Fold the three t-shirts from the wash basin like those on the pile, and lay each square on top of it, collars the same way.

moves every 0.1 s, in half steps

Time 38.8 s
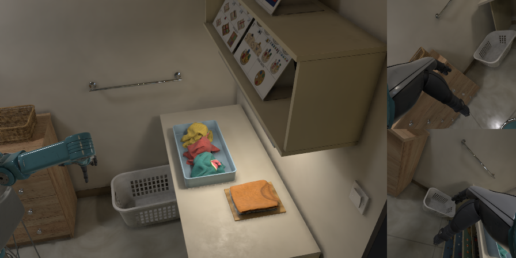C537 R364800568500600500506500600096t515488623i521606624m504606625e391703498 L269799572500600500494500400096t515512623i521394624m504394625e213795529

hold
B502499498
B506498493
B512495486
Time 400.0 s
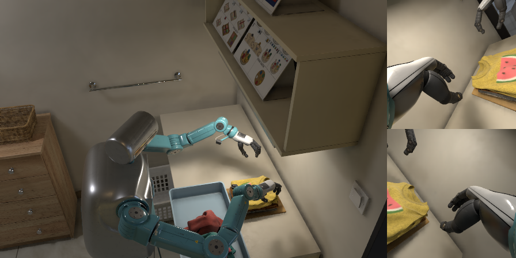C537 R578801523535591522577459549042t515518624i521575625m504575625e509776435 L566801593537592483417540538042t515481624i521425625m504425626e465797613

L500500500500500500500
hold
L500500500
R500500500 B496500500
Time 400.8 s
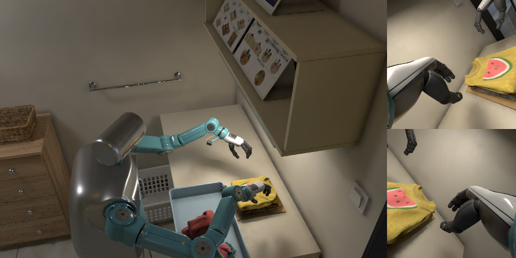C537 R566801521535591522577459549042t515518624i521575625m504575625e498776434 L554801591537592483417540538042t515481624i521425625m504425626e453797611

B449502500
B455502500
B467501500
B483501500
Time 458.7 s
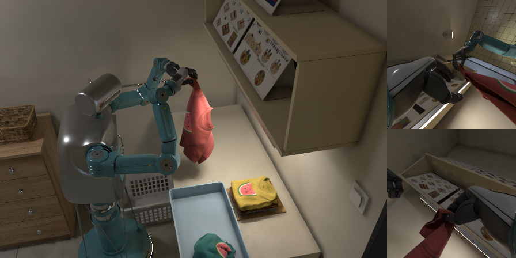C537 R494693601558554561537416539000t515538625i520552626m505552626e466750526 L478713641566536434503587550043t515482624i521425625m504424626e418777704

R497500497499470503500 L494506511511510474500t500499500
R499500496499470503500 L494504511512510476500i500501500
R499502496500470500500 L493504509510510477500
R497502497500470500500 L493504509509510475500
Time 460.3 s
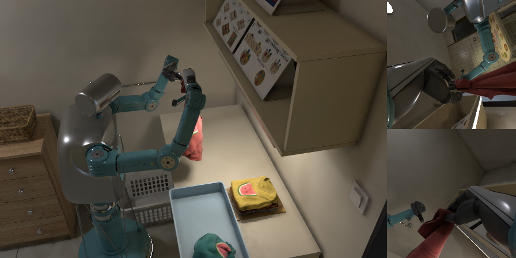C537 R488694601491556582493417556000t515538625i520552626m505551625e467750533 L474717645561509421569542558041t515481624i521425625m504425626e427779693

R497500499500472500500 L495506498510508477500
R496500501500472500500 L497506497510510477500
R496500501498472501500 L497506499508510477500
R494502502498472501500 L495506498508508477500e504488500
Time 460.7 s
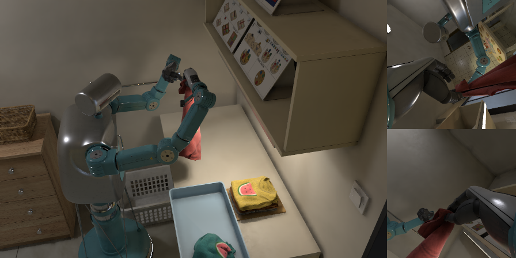C537 R486694601474557578482418554000t515538625i520552626m505551625e466744537 L473718644556504418579526555041t515481624i521425625m504425626e429778691

R494500502500472500500 L495506498510508477500
R495500504499472498500 L495506498511508478500
R496500506497472499500 L497508497509510479500
R495500504497474499500 L497506497509510479500
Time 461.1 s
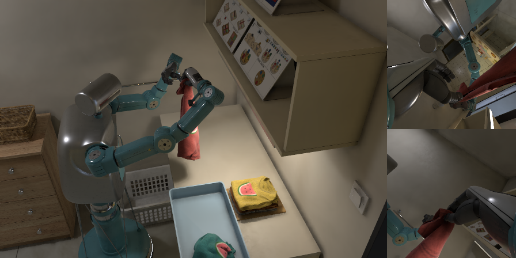C537 R485694602459557571471418549000t515538625i520552626m505551625e463733543 L471719644551501414585509551041t515481624i521425625m504425626e430775691

R494502502500480500500 L497504497509508479500
Re471440514 L497502499506504487500
L500502500502502495500
L500500500
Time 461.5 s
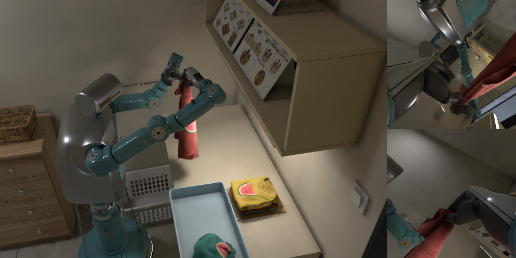C537 R484695602454557568468418547000t515538625i520552626m505551625e457721546 L471720644549500413587500549041t515481624i521425625m504425626e431774690

hold
hold
hold
hold
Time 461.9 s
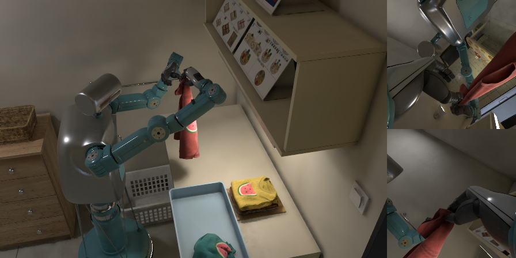C537 R484695602454557568468418547000t515538625i520552626m505551625e457721546 L471720643549500413587500549041t515481624i521425625m504425626e431773690

hold
hold
hold
hold
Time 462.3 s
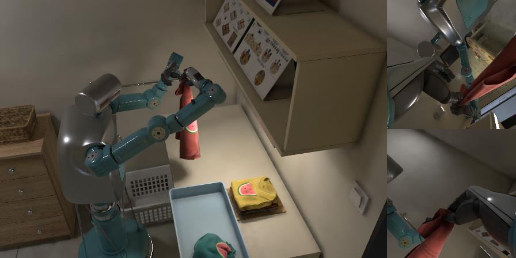C537 R484695602454557568468418547000t515538625i520552626m505551625e457721546 L471720643549500413587500549041t515481624i521425625m504425626e431773690

hold
hold
hold
hold
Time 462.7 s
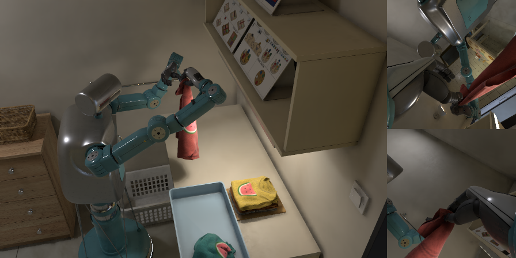C537 R484695602454557568468418547000t515538625i520552626m505551625e457721546 L471720643549500413587500549041t515481624i521425625m504425626e431773690

hold
hold
hold
L519498482500506500500m500501500
L539496463500512500500t500499500
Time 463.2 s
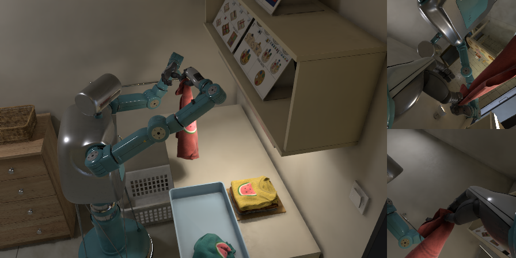C537 R484695602454557568468418547000t515538625i520552626m505551625e457721546 L472719642547500412588500547041t515481624i521425625m504425626e432773689

L547496451500516500500t500495499i500503499m500502499
L547496451500516500500t500498500i500501500m500501500
L543496452502516499500t500496500i500502500m500502500e521446468
Re498498501 L541496453502514499500t500501500i500500501m500500501e514440477
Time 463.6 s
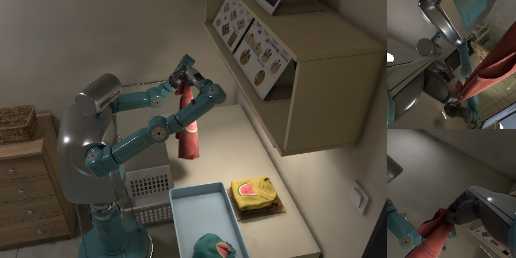C537 R484695602454557568468418547000t515538625i520552626m505551625e458722546 L481719632536500407593500536036t515478624i521427625m504427625e438763680

R499500498 L535496453500508500500e510452481
Re496492501 L526496453m500499500e508468484
Re494486500 L521494455
L516496459e507486484
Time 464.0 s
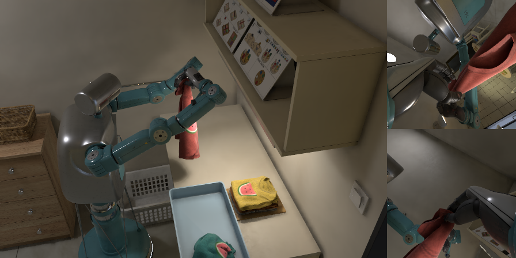C537 R484695601454557568468418547000t515538625i520552626m505551625e458722546 L487718623532500405595500532037t515479624i521427626m504427626e440755676

Re494486502 L512498465
L510496470
L507500475
L506498478
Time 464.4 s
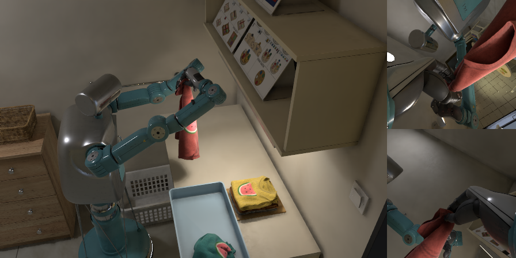C537 R484695602454557568468418547000t515538625i520552626m505551625e457721546 L489717616533500405595500533038t515479624i521427626m504427626e441754672

L506502478
L505502481
L504500488
hold
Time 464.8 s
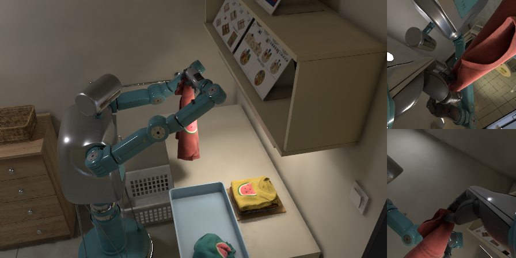C537 R484695602454557568468418547000t515538625i520552626m505551625e457721546 L490717612533500406594500533038t515479624i521427626m504427626e442753670

L500500500
hold
hold
hold
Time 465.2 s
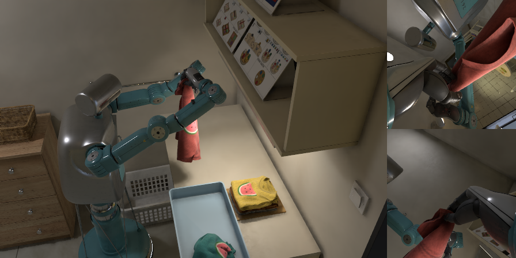C537 R484695602454557568468418547000t515538625i520552626m505551625e457721546 L490717612533500406594500533038t515479624i521427626m504427626e442753670

hold
hold
hold
hold
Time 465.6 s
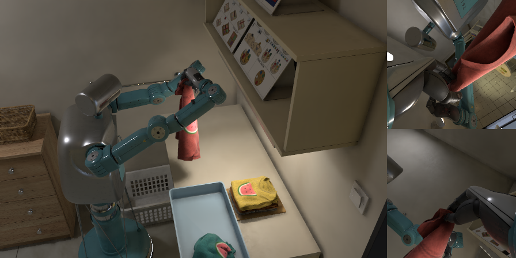C537 R484695602454557568468418547000t515538625i520552626m505551625e457721546 L490718612533500406594500533038t515479624i521427626m504427626e442753670

hold
hold
hold
hold
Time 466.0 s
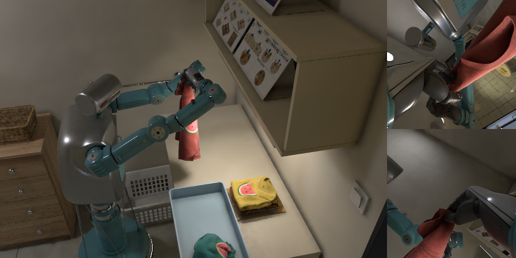C537 R484695602454557568468418547000t515538625i520552626m505551625e457721546 L490718612533500406594500533038t515479624i521427626m504427626e442753670

hold
hold
hold
hold
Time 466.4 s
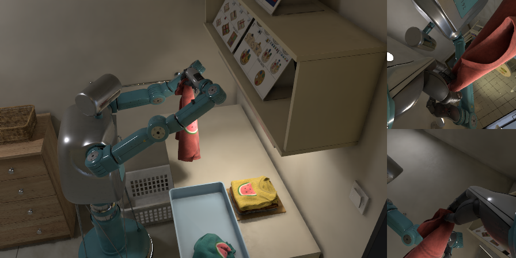C537 R484695602454557568468418547000t515538625i520552626m505551625e457721546 L490718612533500406594500533038t515479624i521427626m504427626e442753670

hold
hold
hold
hold
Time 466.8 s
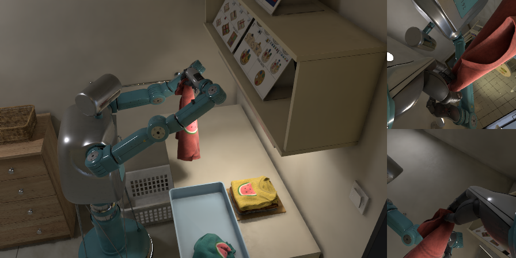C537 R484695602454557568468418547000t515538625i520552626m505551625e457721546 L490717612533500406594500533038t515479624i521427626m504427626e442753670

hold
hold
hold
hold
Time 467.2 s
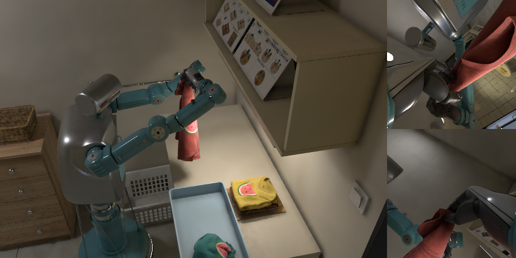C537 R484695602454557568468418547000t515538625i520552626m505551625e457721546 L490718612533500406594500533038t515479624i521427626m504427626e442753670

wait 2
L499500498i500502500m500502500
L497498499t500499500i500503499m500501499
L497498497t500493499i500506499m500503499
L497500497t500496500i500505500m500505500
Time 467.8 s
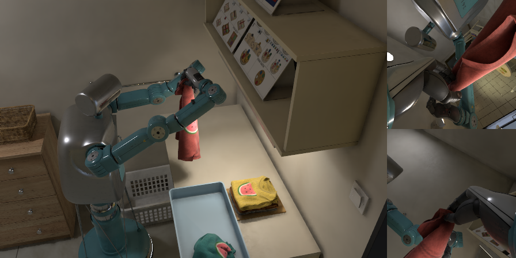C537 R484695602454557568468418547000t515538625i520552626m505551625e457721546 L490717611533500406594500533031t515476624i521431625m504429625e442754670

L497500497t500496500
L497500497t500498501i500504501m500504501
L496500495t500497501i500504500m500505500
L496500495t500495500i500506500m500505500
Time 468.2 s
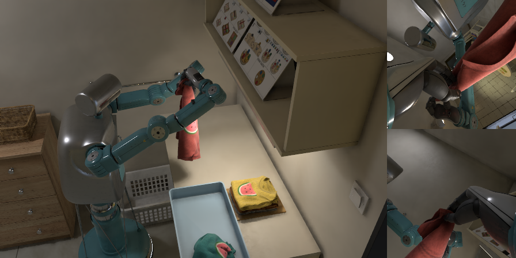C537 R484695602454557568468418547000t515538625i520552626m505551625e457721546 L489717610533500406594500533023t515473625i521436626m504435625e442755670

L494500496t500495500m500506500
Lt500495500i500506500m500505500
L497500497t500496500m500505500
L496500495t500495500i500506500m500506500
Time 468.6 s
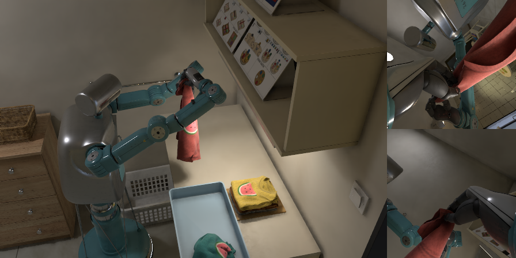C537 R484695602454557568468418547000t515538625i520552626m505551625e457721546 L488717610533500406594500533011t515468625i521442626m504441626e442756670

L496500495t500495500i500506500m500505500
L497500497t500495500i500506500m500506500
Lt500495500i500507499m500506500
Lt500495500i500507499m500506500
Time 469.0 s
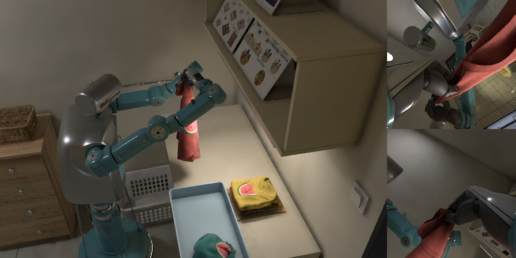C537 R484695602454557568468418547000t515538625i520552626m505551625e457721546 L488717609533500406594500533001t515464625i521448626m504447626e442756670

Lt500494499m500506499
Lt500495499m500503499
Lt501488496i499508497m500504497
Lt501483494i498512496m500506497
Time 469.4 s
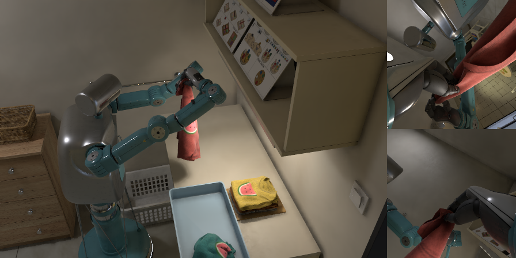C537 R484695602454557568468418547000t515538625i520552626m505551625e457721546 L488717609533500406594500533000t515463625i522449626m504449626e442756670

Lt502480493i498514495m500507496
hold
hold
hold
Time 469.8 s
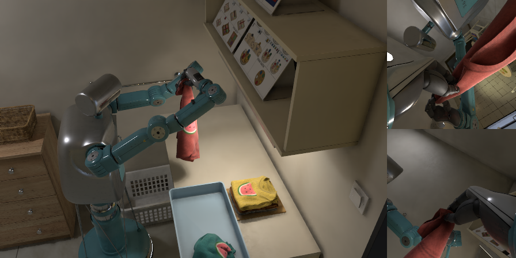C537 R484695602454557568468418547000t515538625i520552626m505551625e457721546 L488717609533500406594500533000t515464625i523451625m503449626e442756670

hold
hold
hold
hold
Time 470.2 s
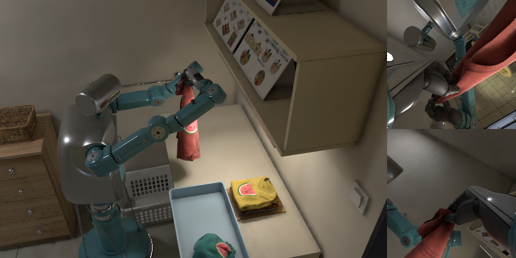C537 R484695602454557568468418547000t515538625i520552626m505551625e457721546 L488717609533500406594500533000t515464625i523451625m503449626e442756670

hold
hold
hold
hold
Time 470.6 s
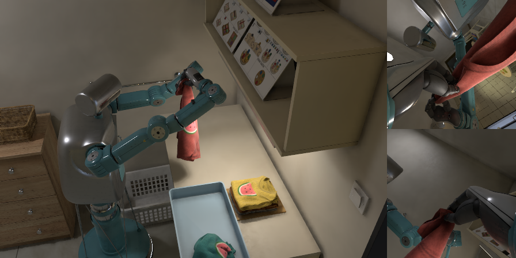C537 R484695602454557568468418547000t515538625i520552626m505551625e457721546 L488717609533500406594500533000t515464625i523451625m503449626e442756670

hold
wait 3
L500496504
L497490510
L496486512
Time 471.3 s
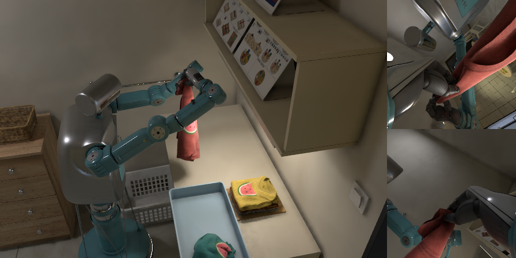C537 R484695602454557568468418547000t515538625i520552626m505551625e457721546 L488717610533500406594500533000t515464625i523451625m503449626e441756671

L496486512
L496486512
L496486512
L496486510
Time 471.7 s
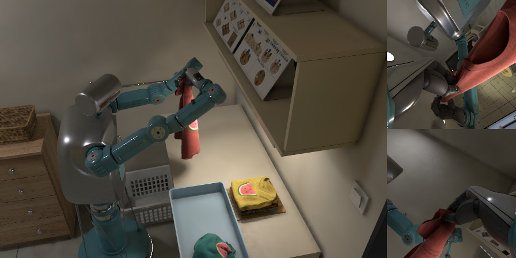C537 R484695602454557568468418547000t515538625i520552626m505551625e457721546 L487713613533500406594500533000t515464625i523451625m503449626e441754672

L496488510
L497492508e497488508
Re502500499
hold
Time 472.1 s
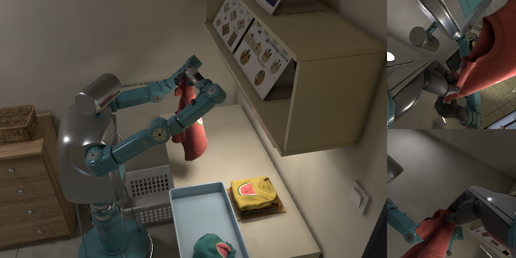C537 R484695602454557568468418547000t515538625i520552626m505551625e458722546 L486712614533500406594500533000t515464625i523451625m503449626e441752673

hold
hold
L499500498
hold
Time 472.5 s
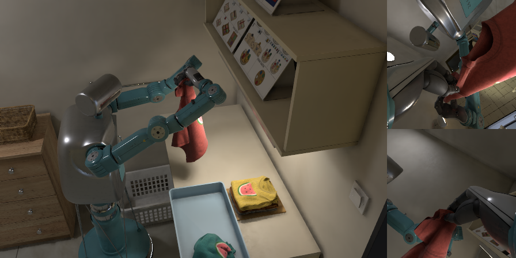C537 R484694602454557568468418547000t515538625i520552626m505551625e457721546 L486712614533500406594500533000t515464625i523451625m503449626e441752673

hold
hold
hold
hold
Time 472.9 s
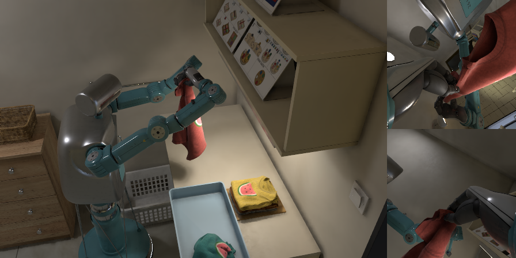C537 R484695602454557568468418547000t515538625i520552626m505551625e457721546 L486712614533500406594500533000t515464625i523451625m503449626e441752673

hold
hold
hold
hold
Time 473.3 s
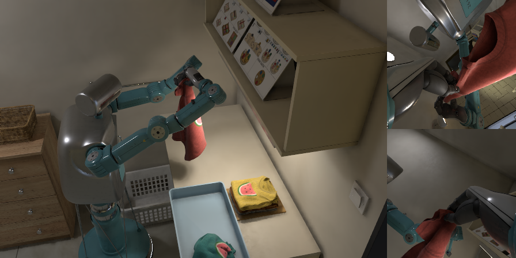C537 R484695602454557568468418547000t515538625i520552626m505551625e457721546 L486712614533500406594500533000t515464625i523451625m503449626e441752673

hold
R500502496500502500500e524546490
R493510488500506500500
R490516480500508500500
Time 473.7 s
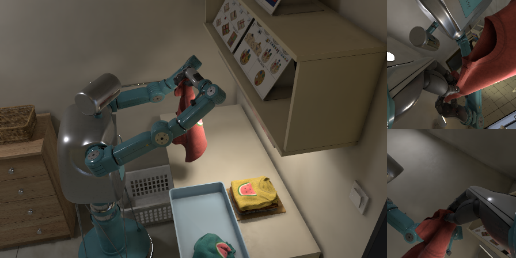C537 R483695601456557569469418548000t515538625i520552626m505551625e462730544 L486712614533500406594500533000t515464625i523451625m503449626e441752673

R486518482500508500500e525574471
R486512486500508500500
R487512488500506500500t502520493i499486495
R493508488500504500500t501515495i500491497m500497499e506524478
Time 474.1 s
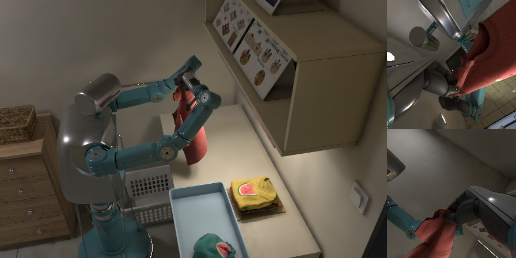C537 R481698597460558571471418550000t515538625i520552626m505551625e465743539 L486712614533500406594500533000t515464625i523451625m503449626e441752673

R497504488500504500500t501509497i501496498m499500499
R500500489t500498499i501509501m499508501
R501496491500502500500t500503499i500503500m500503500
R501496491500502500500t500499499i500511500m500507500
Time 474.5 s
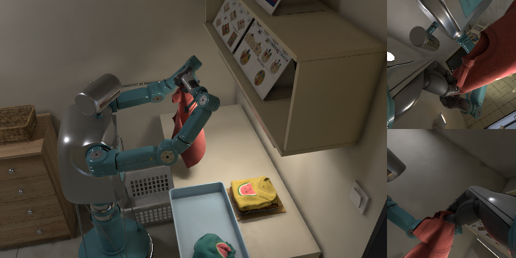C537 R481699595462558572473418551002t515537625i521553626m504555625e466745536 L486712614533500406594500533000t515464625i523451625m503449626e441752673

R503498490500504500500t500492499i500517498m500509500
Rt500485499i500522497m500514500
R501500497t500485500i500515499m500514500
Rt500490500i500506500m500509500
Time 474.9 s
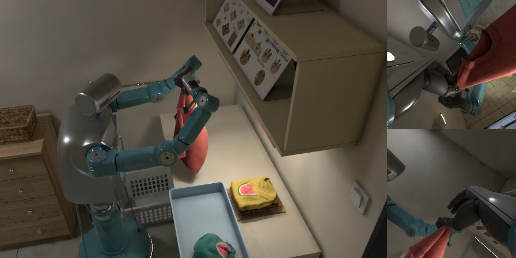C537 R481698594463558573474418551030t515525624i521572624m504568625e466745535 L486712614533500406594500533000t515464625i523451625m503449626e441752673

Rt500496500i500500501
hold
Rt500499500i500500501m500501500
R505502485500508500500 L498500505500494500500
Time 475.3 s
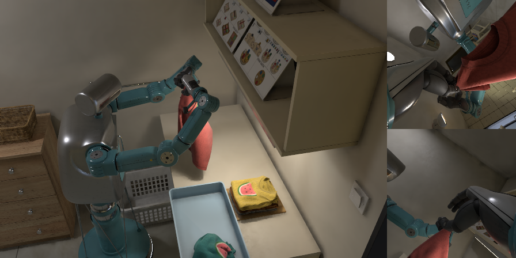C537 R481698594463558573473418551036t515521624i521573625m504572625e466745535 L486712614533500406594500533000t515464625i523451625m503449626e441752673

R511506468501518502500t500499500i500501500m500502500 L498500512500486500500
R516510455503524501500 L500500515500480500500
R516512455503526501500t500498500i500501500 L500500515500480500500
R515510457500526500500m500501500 L500500517500480500500
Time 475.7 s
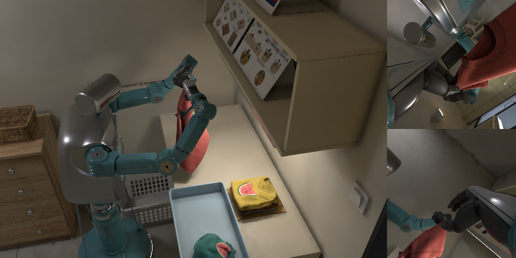C537 R485700586474557578482418554038t515520624i521574625m504574625e466751526 L486712617544500410590500544000t515464625i523451625m503449626e439757678

R514510460500524500500 L500500515500480500500
R510506470500516500500e492512454 L497500510500486500500
Re491500456
Re491488461
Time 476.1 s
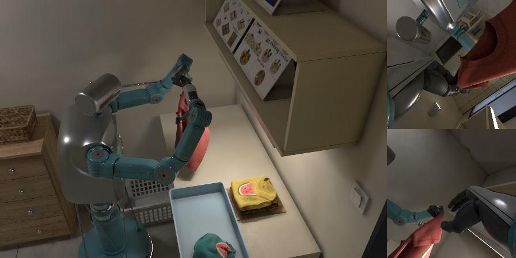C537 R487701580484557581489418556040t515519624i521574626m504575625e465754516 L486712619553500415585500553000t515464625i523451625m503449626e437760682

Re490486465
R503504492502506499500t501499500i500501500m500501500e487496462 L501498502500496500500
R508510477503516501500 L501500508500488500500
R510518472504520505500 L503500512500480500500
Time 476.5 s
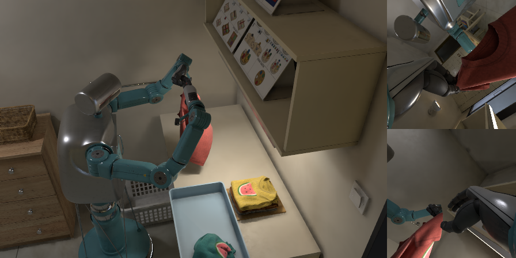C537 R488702579488556582492417555041t515519624i521575626m504575625e462753508 L487712620556500417583500556000t515464625i523451625m503449626e436760684

R511526478506520510500 L504502511500476500500
R510532487510518515500 L509500511498474501500
R508534493511518517500 L509500511498474501500e482510531
R507536495511518517500 L510498509500474500500
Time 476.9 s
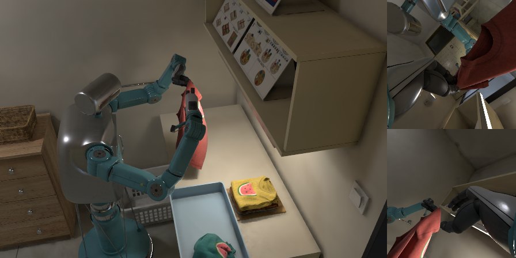C537 R490708576494550586507414550042t515518624i521575626m504576625e459763500 L489712623570500429571500570000t515464625i523451625m503449626e433764689

R507536497511518517500 L510500509500472500500
R507536497514516518500e472542464 L510500509500472500500
R507536497514516518500 L510500509499472498500
R506538500511518517500 L512498508499474498500
